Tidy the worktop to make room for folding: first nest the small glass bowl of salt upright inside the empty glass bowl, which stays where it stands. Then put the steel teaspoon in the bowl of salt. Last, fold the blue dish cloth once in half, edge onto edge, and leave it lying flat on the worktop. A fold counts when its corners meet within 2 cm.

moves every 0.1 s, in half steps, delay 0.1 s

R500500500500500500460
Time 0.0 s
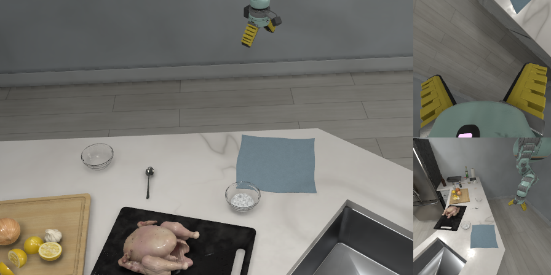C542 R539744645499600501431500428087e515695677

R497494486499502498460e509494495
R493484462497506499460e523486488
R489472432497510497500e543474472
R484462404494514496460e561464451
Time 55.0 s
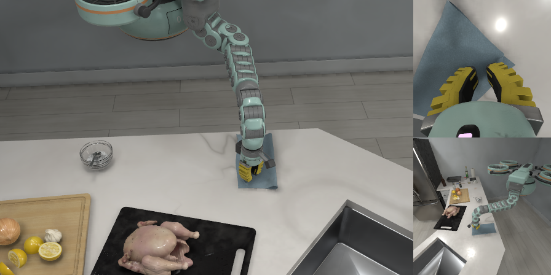C542 R527815551498600498431497427016e524752592

R499520498499500503536
R496510495
R489508491500500500500
R487508492
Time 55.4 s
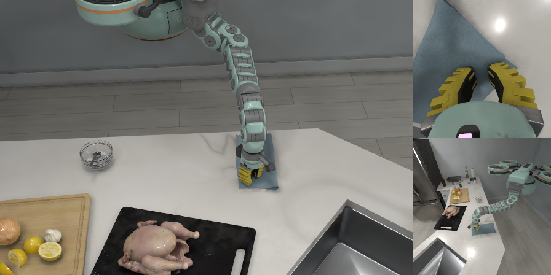C542 R527818550497600497431496427025e524754592

R487508494
R490508495
R489508493
R487508492
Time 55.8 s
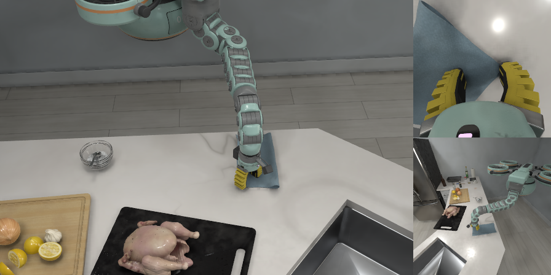C542 R525817548498600498431497427052e522754589

R487508492
hold
hold
hold
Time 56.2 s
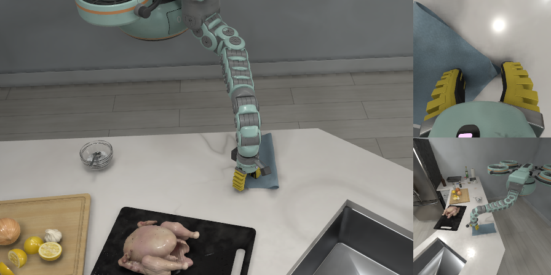C542 R524817547498600498431497427054e521754588

hold
R496492501500500500500
R496474501502500499500
R497462499501500497500
R500460500503500497500
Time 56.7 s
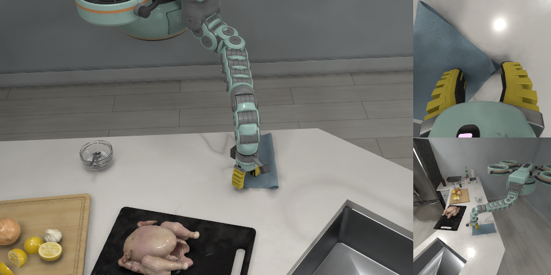C542 R523814547499600499431498427053e520753587

R501476502
hold
hold
hold
R508500506500502500461
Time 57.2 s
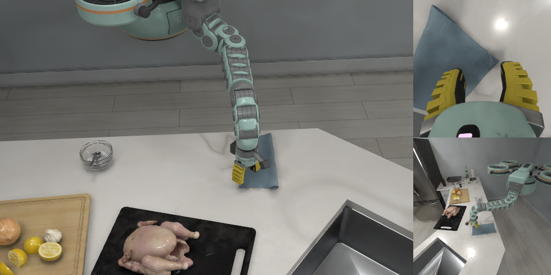C542 R523810547500600500431500427053e520750587

R517502511499502503500
R522502516499504503500
R520502516497504503500
R520502516496504501500
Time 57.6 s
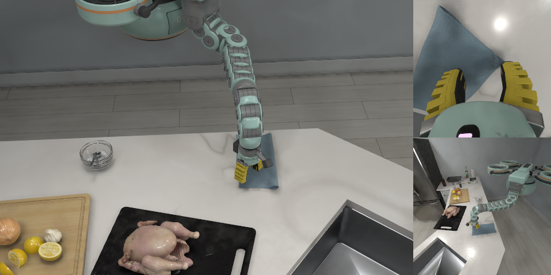C542 R526810549499600499430499429052e522750589

R520506516499504503500
R517518511499504503500
R511530509
R506538506
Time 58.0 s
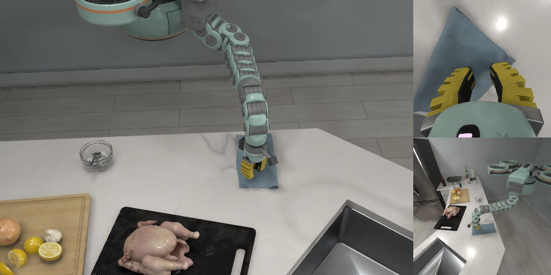C542 R530812552497600498428496431021e526751593

R501536502500502500536
R496522495
R492508490
R486508490
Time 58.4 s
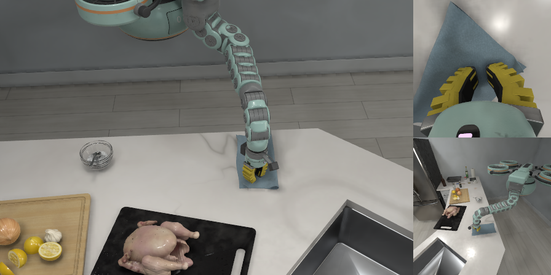C542 R531818552497600498427496431015e526754593

R484508491
R485508493
R487508494
R487508494
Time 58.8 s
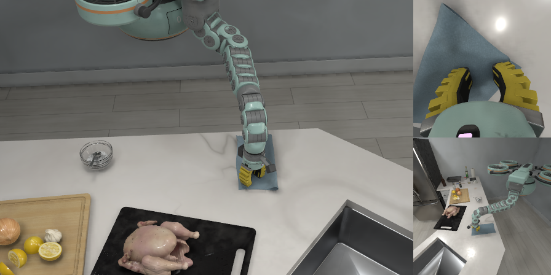C542 R529818550498600497427496432039e524754591

R489508493
R492508496503498497500
R493508498506498494500
R494508500505500496500
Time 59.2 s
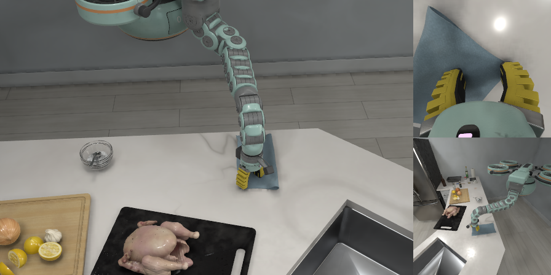C542 R527818549499600499428499431053e522754588

hold
hold
hold
hold
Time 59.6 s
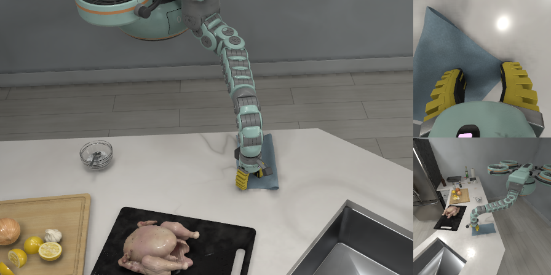C542 R527818548501600501428501431053e521754587

R497482503
R498460505500500500506
R499460504497500499500
R499478504497500497500
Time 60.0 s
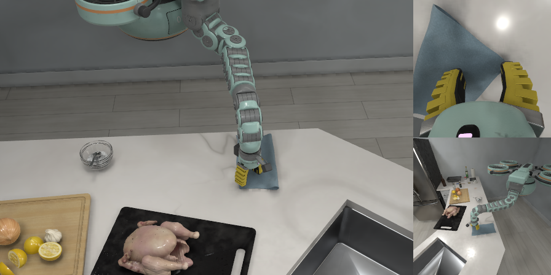C542 R526813549501600500427501431053e521752588

R498490505495500498500e495506516
R498488505e491510518
R498488507496498499500e494506519
R498490507496500499500e496502518
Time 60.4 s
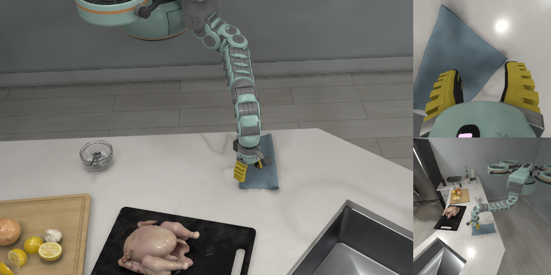C542 R526810550502600497427500431061e521752591

R500490506495500498500e495502516
R499488504493500498500e493506515
R494478489489502499500e479512507
R494472477487506498500e462522494
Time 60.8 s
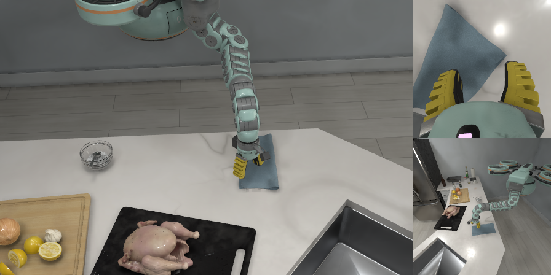C542 R526807551503600492428497431061e520752595

R495478485490504497500e446532491
R500498519499496498500e440540497
R504510535502492499500e448536503
R500504525
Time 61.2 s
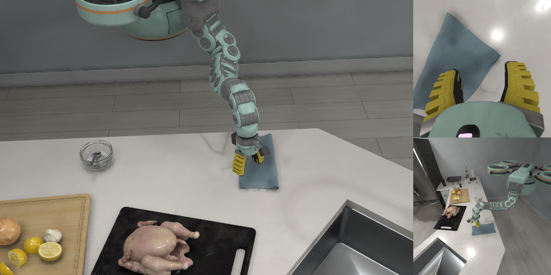C542 R525804551504599487428494431061e510758594

R498494511497500499500
R498490505495500498500
R496484506490500497500
R494476515485500494500
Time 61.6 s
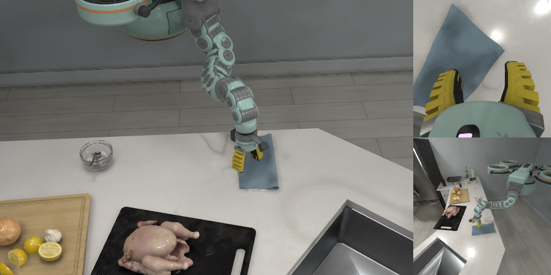C542 R525803553505599484428493431061e504760596

R491472524481500494500
R491472529478500493500
R493472528478500493500
R492472526478500491500
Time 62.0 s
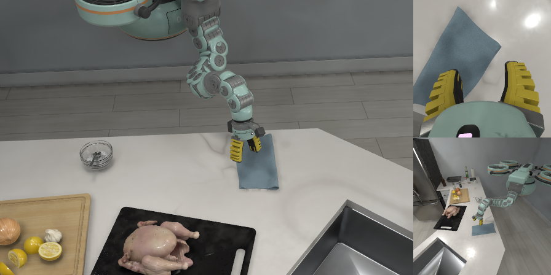C542 R523797558509595470427486433061e492759599

R492470526476500491500
R489466529473500490500e449502524
R490468527476502491500e461508522
R494480513
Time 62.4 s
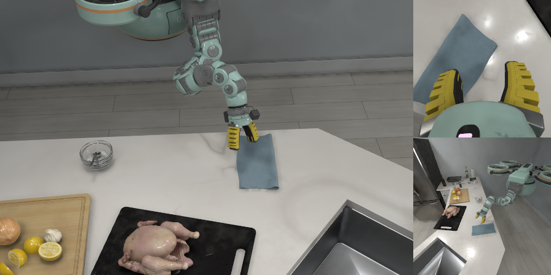C542 R522790564515587454426478436061e481758604

R501492502497500497500
R501498496499500498500
R499500498
hold
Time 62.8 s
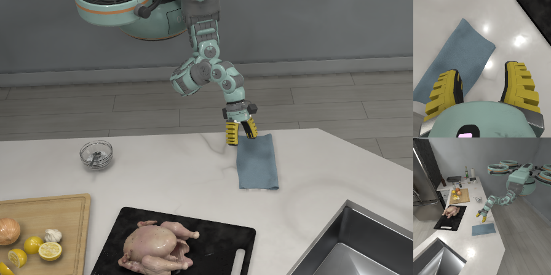C542 R521789565516585451426478437061e478759606

hold
hold
hold
hold
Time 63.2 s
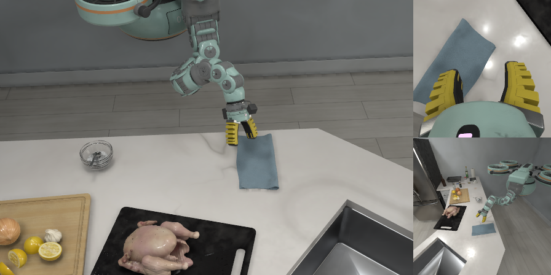C542 R521788565516585451426478437061e478759606

hold
hold
hold
hold
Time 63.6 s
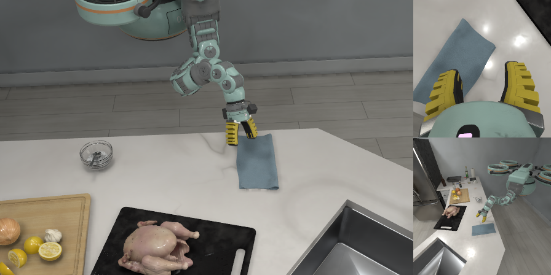C542 R521788565516585451426478437061e478759606

done
